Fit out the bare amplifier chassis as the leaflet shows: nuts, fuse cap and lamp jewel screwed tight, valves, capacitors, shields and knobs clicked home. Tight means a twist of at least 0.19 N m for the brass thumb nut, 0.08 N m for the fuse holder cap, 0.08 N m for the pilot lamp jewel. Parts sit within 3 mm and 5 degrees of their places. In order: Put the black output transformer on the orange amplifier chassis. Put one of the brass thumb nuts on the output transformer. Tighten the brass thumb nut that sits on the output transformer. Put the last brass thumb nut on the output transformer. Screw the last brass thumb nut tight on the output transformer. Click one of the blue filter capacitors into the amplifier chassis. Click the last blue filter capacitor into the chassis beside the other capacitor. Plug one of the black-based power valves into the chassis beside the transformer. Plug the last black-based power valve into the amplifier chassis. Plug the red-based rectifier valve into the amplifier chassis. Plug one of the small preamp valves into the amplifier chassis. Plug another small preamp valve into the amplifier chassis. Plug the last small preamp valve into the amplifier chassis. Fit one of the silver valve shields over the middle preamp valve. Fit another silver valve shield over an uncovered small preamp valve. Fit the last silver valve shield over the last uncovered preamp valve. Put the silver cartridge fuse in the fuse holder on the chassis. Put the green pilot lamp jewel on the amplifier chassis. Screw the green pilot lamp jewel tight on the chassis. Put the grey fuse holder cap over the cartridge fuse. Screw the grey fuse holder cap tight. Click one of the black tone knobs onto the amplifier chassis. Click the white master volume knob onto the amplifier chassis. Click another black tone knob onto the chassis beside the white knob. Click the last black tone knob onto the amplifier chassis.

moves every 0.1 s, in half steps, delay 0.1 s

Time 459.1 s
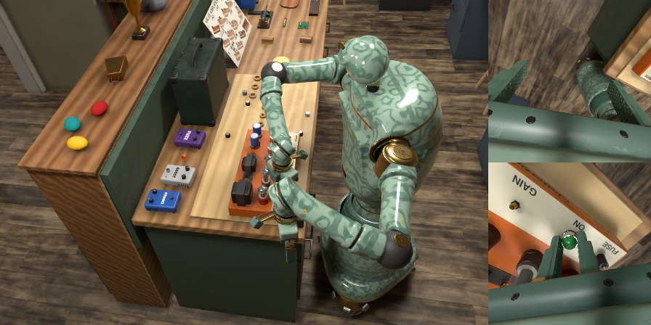C547 R513803488500600500555500417020e512723556 L512764410499600500492500600110e573732381

R502502500500622500500
R502502500500612500500
R500502502500572500500
R500502502500530500500
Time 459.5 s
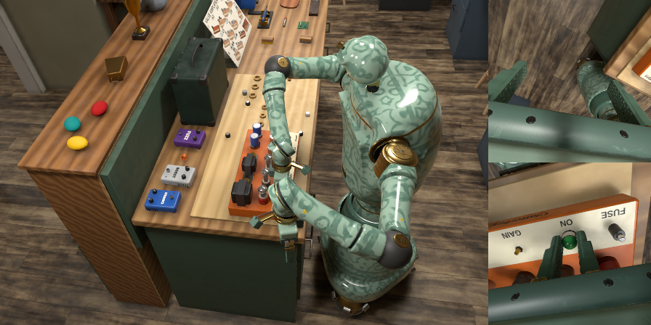C547 R513803488500600500474500403020e516714552 L512764410499600500493500600110e573732381

hold
hold
R502502502500452500514
R502502502500402500511
